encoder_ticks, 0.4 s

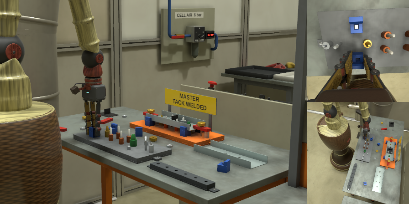R joints -18 3 47 115 -1 15 6, 374 115 44, 0 0 -100, 23 -97 0, 28. Torso joints 288. Base. Camera -264 -1592 530, 45 87 -20, 89 -46 0
1838,2082,2580,3355,2039,2223,2116,28,288,0,0,2048

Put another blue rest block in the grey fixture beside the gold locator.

1838,2089,2584,3350,2039,2216,2115,20,288,0,0,2048
